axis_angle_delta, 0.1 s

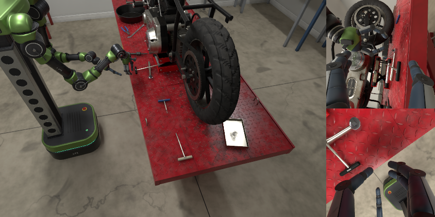R 620 -98 815, 17 -12 -98, -56 -83 1, 33, tips 0 -26 145, 12 24 147, -12 24 146. L 533 -12 809, 82 -56 10, 8 -7 -99, 126, tips 0 75 146, 12 -73 147, -12 -74 146. Base. Camera 436 -1425 1906, 21 62 -76, 95 -30 2

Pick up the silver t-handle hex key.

right position: -0.1 -0.1 0.0; rotation: 0.88 -0.47 0.00 0.1; gripper: 3.3; thumb: 0.0 0.0 0.0; index: 0.0 0.0 0.0; middle: 0.0 0.0 0.0
left position: -0.1 -0.1 0.1; rotation: 0.79 -0.61 -0.03 0.2; thumb: 0.0 0.0 0.0; index: 0.0 0.0 0.0; middle: 0.0 0.0 0.0
base: -0.6 -2.7 4.0
